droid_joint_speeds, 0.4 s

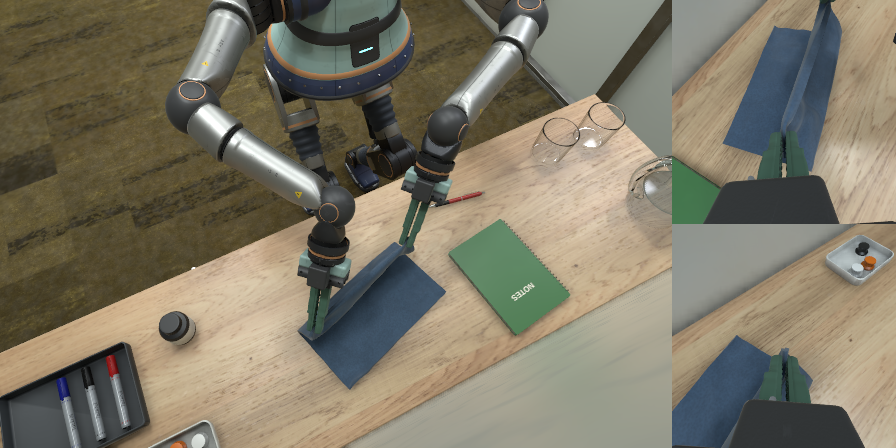R joints 98 39 -109 75 56 -71 92, 649 -364 830, 52 -43 -74, -70 -71 -7, 4. L joints 91 2 -95 68 79 -48 19, 578 -134 832, 42 -47 -77, -78 -62 -4, 4. Torso joints 199. Camera 828 -391 1592, -40 17 -90, 44 90 -2

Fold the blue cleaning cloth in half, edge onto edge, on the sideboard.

[-0.32, -0.39, -0.15, -0.54, -0.44, 0.44, 0.05, 1.00, -0.33, 0.00, -0.02, -0.38, -0.26, 0.52, 0.04, 1.00, -0.003]
